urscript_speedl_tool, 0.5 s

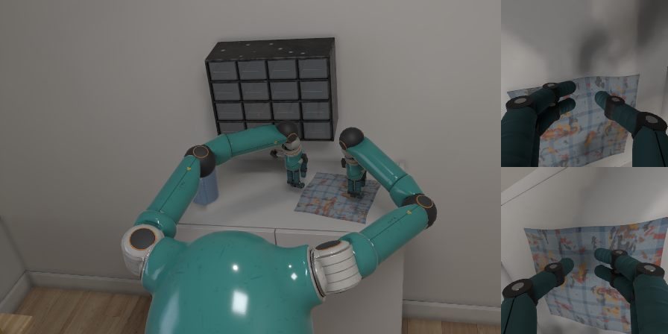R 227 1057 1463, 14 95 27, -45 30 -84, 24, tips 0 -22 145, 12 20 146, -12 20 146. L 42 1055 1550, 14 95 27, 46 -30 84, 22, tips 0 21 145, 12 -18 146, -12 -18 146. Camera 1921, -7 54 84, 99 12 0

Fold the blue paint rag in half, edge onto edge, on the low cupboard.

speedl(in_tool([-0.018, -0.014, 0.015, 0.03, -0.02, -0.11]), a=5) # right
rq_move(206) # right
set_thumb([0.000, 0.000, 0.000]) # right
set_index([0.000, 0.000, 0.000]) # right
set_middle([0.000, 0.000, 0.000]) # right
speedl(in_tool([0.000, 0.012, 0.018, -0.01, 0.03, -0.11]), a=5) # left
rq_move(206) # left
set_thumb([0.000, 0.000, 0.000]) # left
set_index([0.000, 0.000, 0.000]) # left
set_middle([0.000, 0.000, 0.000]) # left
